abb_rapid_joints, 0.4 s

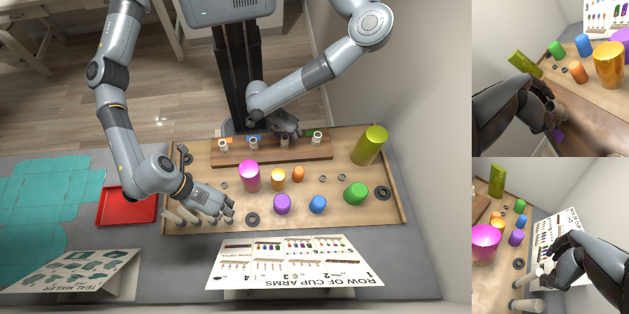R joints 50 41 -45 61 -91 58 132, 653 -107 260, 0 1 -100, 49 87 1, 40, tips 17 19 123, 26 75 125, 6 75 125, -13 40 67. L joints 66 38 -102 104 -133 93 -24, 382 134 111, 0 0 -100, -45 -90 0, 38, tips 16 -19 123, 26 -74 125, 6 -74 125, -13 -42 60. Torso joints 820. Base. Camera 848 23 948, -44 -9 -89, 8 99 -14
T_ROB_R: MoveAbsJ [50.0,40.6,-44.8,61.1,-91.1,57.9,132.4], vmax, fine, tool0;
T_ROB_R: g_MoveTo 39.7;
T_ROB_R: Set_thumb [17.0,18.6,123.3];
T_ROB_R: Set_index [26.1,74.8,124.6];
T_ROB_R: Set_middle [5.6,74.9,124.9];
T_ROB_R: Set_ring [-13.1,40.2,67.0];
T_ROB_L: MoveAbsJ [66.3,38.2,-101.9,103.7,-133.1,92.9,-24.1], vmax, fine, tool0;
T_ROB_L: g_MoveTo 38.4;
T_ROB_L: Set_thumb [16.3,-19.4,123.4];
T_ROB_L: Set_index [26.0,-74.3,124.8];
T_ROB_L: Set_middle [5.6,-74.1,124.7];
T_ROB_L: Set_ring [-13.4,-41.8,59.9];
Set_torso [820.2];
Set_base [0.0,0.0,0.0];

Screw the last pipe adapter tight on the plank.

T_ROB_R: Set_thumb [17.0,18.3,123.4];
T_ROB_R: Set_index [26.1,74.3,124.8];
T_ROB_R: Set_middle [5.6,74.5,124.4];
T_ROB_R: Set_ring [-13.1,40.2,67.6];
T_ROB_L: MoveAbsJ [56.5,35.6,-87.2,86.4,-114.1,101.1,1.3], vmax, fine, tool0;
T_ROB_L: g_MoveTo 41.8;
T_ROB_L: Set_thumb [16.1,-17.2,123.3];
T_ROB_L: Set_index [26.5,-74.9,124.8];
T_ROB_L: Set_middle [5.6,-76.0,124.7];
T_ROB_L: Set_ring [-13.4,-40.1,65.9];
